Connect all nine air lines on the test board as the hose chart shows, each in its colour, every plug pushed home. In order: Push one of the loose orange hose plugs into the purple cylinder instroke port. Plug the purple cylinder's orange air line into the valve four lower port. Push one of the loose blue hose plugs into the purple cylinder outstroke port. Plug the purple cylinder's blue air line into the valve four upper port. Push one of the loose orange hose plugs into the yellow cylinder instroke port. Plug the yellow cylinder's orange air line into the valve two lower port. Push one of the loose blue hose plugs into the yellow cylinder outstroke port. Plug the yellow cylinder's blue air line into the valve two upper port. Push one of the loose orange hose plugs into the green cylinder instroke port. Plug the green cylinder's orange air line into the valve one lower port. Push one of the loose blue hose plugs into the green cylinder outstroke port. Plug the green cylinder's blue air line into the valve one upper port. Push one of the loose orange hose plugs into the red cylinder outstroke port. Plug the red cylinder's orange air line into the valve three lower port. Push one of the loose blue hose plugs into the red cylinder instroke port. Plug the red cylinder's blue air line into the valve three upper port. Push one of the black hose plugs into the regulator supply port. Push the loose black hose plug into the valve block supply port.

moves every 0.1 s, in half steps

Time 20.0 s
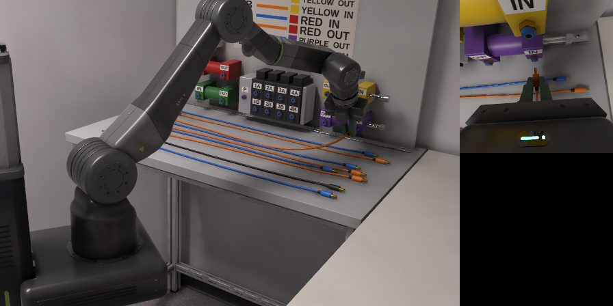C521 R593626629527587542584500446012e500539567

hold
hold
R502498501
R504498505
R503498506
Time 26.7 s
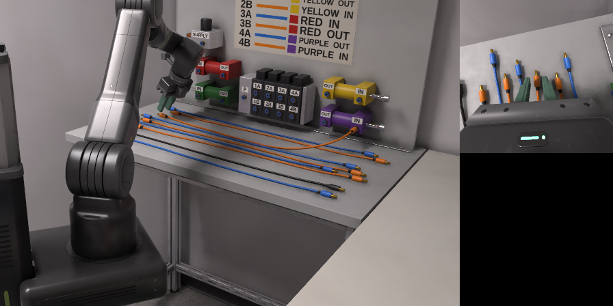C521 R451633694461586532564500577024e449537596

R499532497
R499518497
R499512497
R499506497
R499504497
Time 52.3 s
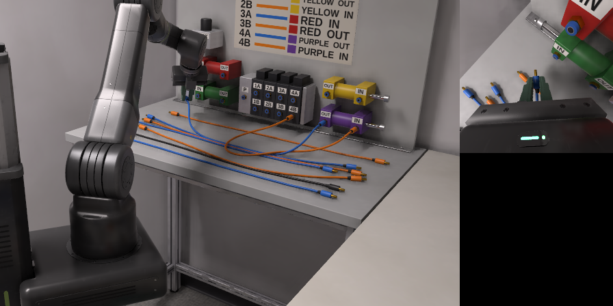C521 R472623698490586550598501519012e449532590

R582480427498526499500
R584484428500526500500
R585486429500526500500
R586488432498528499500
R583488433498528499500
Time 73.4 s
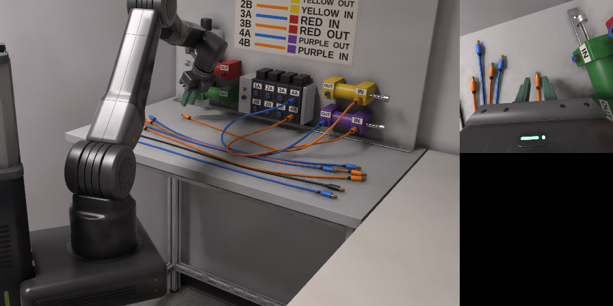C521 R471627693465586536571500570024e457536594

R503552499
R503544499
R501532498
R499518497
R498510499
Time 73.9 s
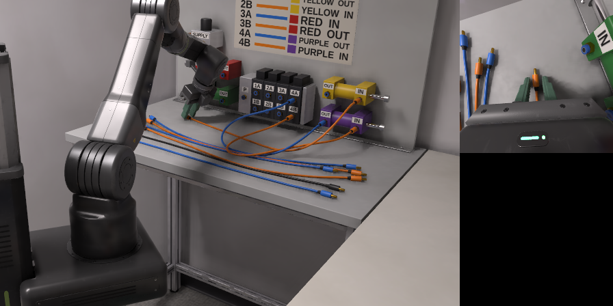C521 R471637693465586536571500570024e458540597

R498506499
R499504497
hold
hold
R499498497500500500476
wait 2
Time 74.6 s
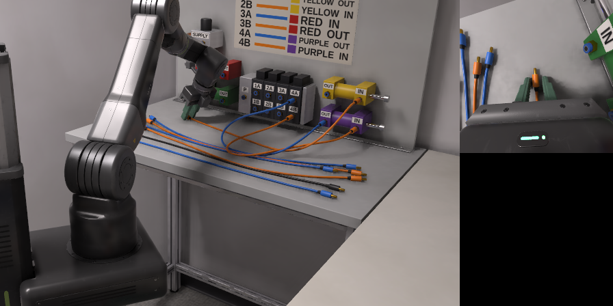C521 R471638693465586536571500570024e458541598

hold
hold
hold
R499496497
R502486497500504500500
R504472493500506500500
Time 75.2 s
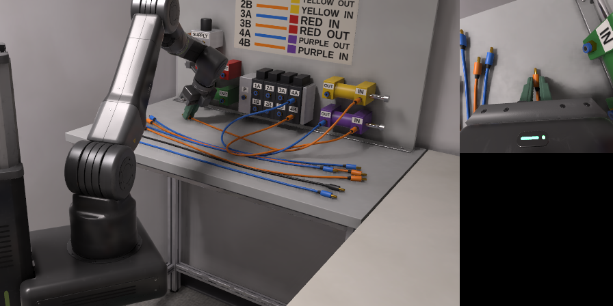C521 R472637693465586536572500569012e458540597

R510456487500514500500
R518444481500522500500
R530444473500530500500
R536454466500534500500
R542464460500536500500
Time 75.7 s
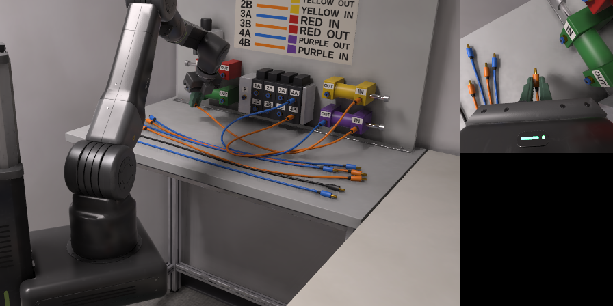C521 R478625688474586543586500552012e457531587

R547474456500536500500
R551482456500536500500
R552490459498536499500
R553494457499536497500
R552498454501536498500
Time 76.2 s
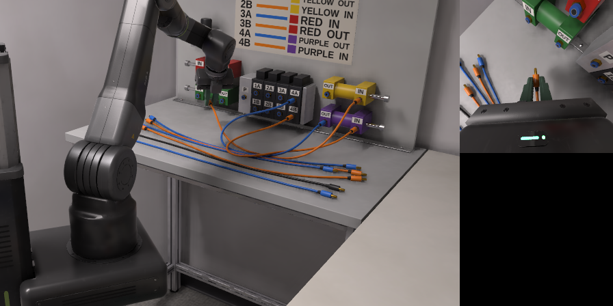C521 R492621677490587549598500520012e457524577

R553500457500536500500
R556504461500536500500
R558504464498536499500
R560504465498536499500
R561506471500536500500
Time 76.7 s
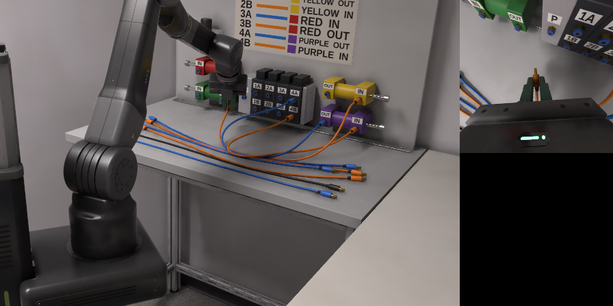C521 R508622667507587549599500486012e459522572

R563506476501536498500
R564510486501536498500
R565512496500536500500
R563510511500532500500
R555508521499528497500
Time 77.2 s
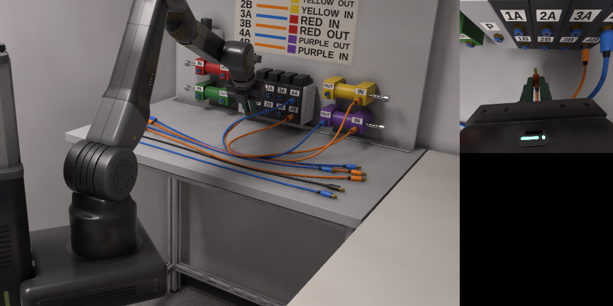C521 R525625665522587545589501455012e464525576

R541504522501518498500
R525502517501510498500
R511500509
R501498503
hold
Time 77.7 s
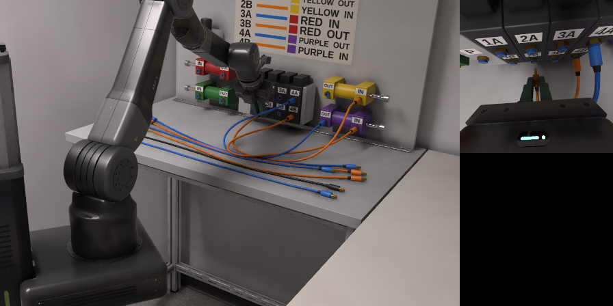C521 R531626669527586542584500446012e467529581

hold
hold
hold
hold
R501498498499500502500
R501498503
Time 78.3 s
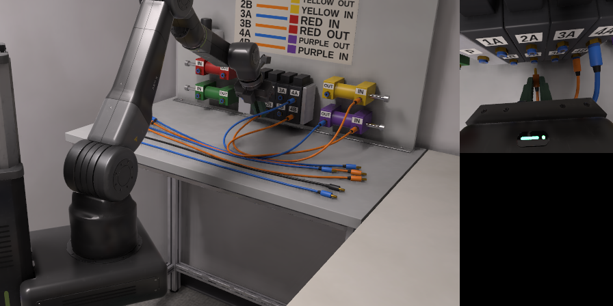C521 R531626669527587542584500446012e467529581

R501498505496500502500
R500498507
R505498507
R505496507
R505496507
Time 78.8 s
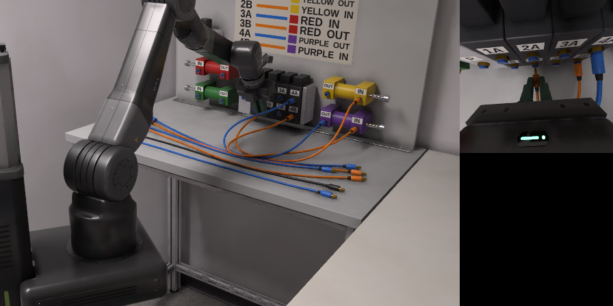C521 R533626672526588540584500446012e468531583

R505496507
R505498507
R506498510
R507498511
R507498511
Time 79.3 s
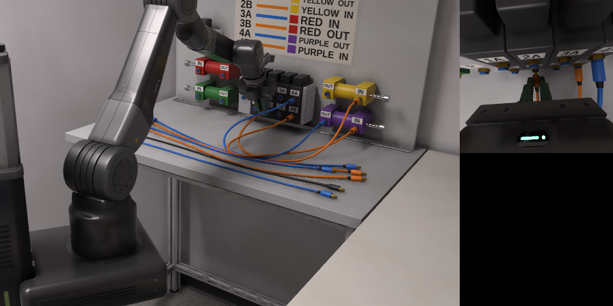C521 R534626674526588540584500446012e469532585

R508498514
R510498515
R506498513
R506498510503500499500
hold
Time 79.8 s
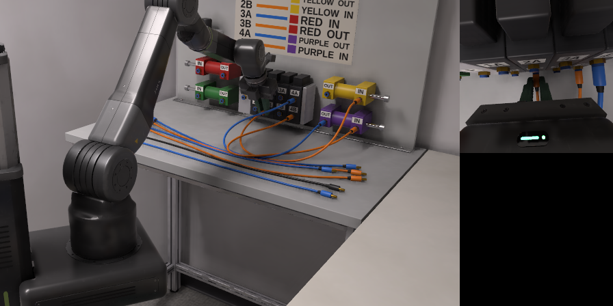C521 R534626675525589539584500446012e469534586

hold
R501498505
R500498500504500498514
R498498499503500499512
hold
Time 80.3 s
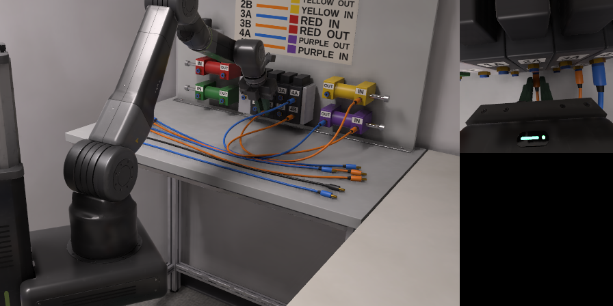C521 R534626675525588540584500446024e469533585

hold
R498496496
R495484488
R493470480501504498500
R496452463501510498500
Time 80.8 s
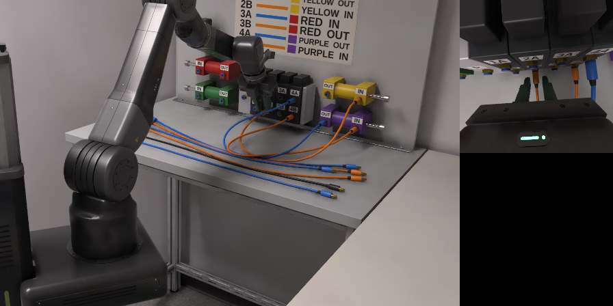C521 R534622672527588540583500444024e468531583

R499440446500516500500
R511434430500524500500
R524440419500528500500
R536450415500530500500
R546456413500532500500
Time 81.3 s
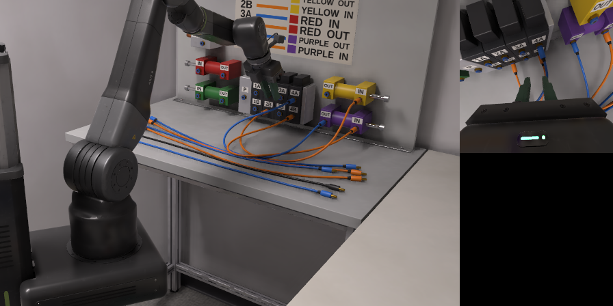C521 R540607652536588533567500426024e464521569

R551466414500532500500
R553472410501530498500
R555476410501530498500
R555480410498532499500
R561488413498532499500
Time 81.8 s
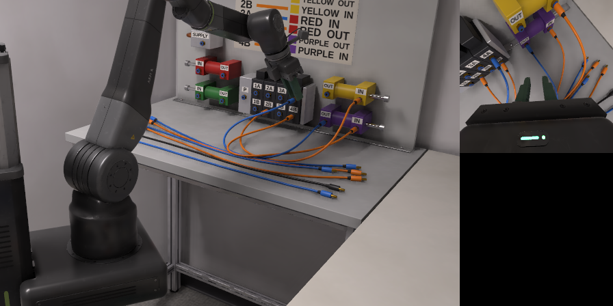C521 R555600629544587521543500410024e465517559

R563496416501530498500
R566502418501530498500
R568508419498532499500
R571514423498532499500
R569522427501530498500
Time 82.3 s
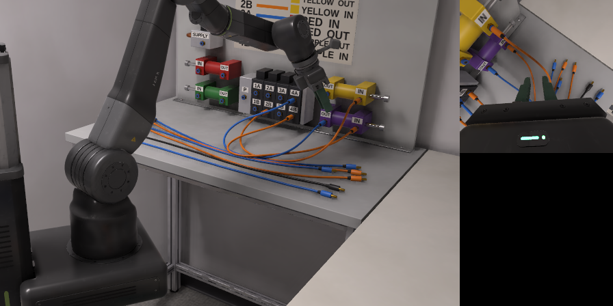C521 R574603608549587508515500401024e472518556

R567534433501530498500
R563548440498530499500
R552562454498528499500
R538568471499524497500
R521554484499518497500
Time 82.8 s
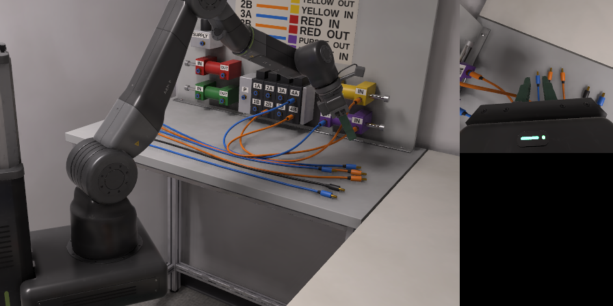C521 R588618595550587495490500400024e486525559

R507536495501510498500
R501516498
hold
hold
R518514497500500500487
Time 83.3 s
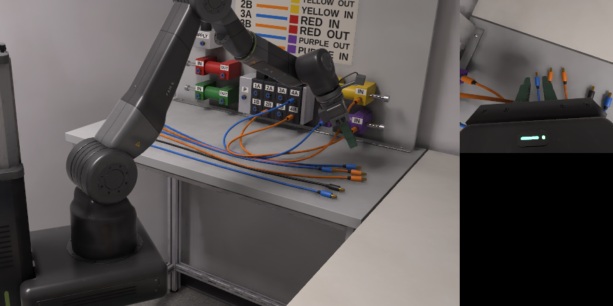C521 R589622595550586494487500401024e488527561

R535532495
R538548494
R528552496
R512548495
R502538497
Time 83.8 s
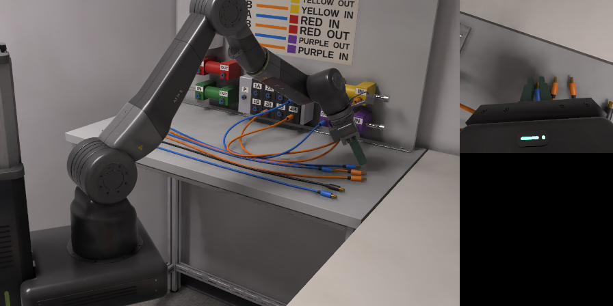C521 R597635594550587494487500401011e497535564

R498524496
R498514496500500500520
hold
hold
hold
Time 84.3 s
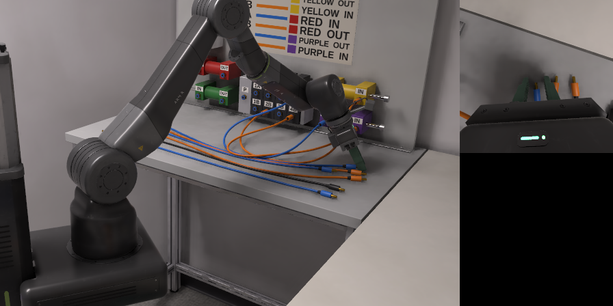C521 R596638594550587494487500401031e498536565

R497498501
R490498501
R483498502
R474498501
R468498502
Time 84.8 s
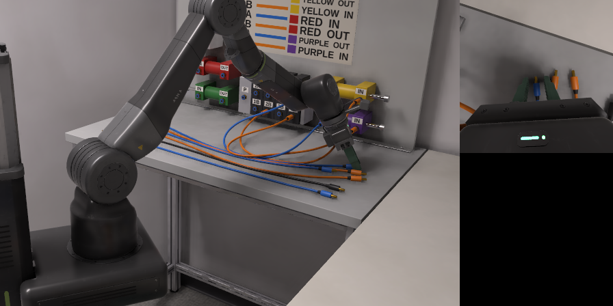C521 R592638594550587494487500401031e496534565

R471498502
R478498501
R487500499
hold
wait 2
R498500499
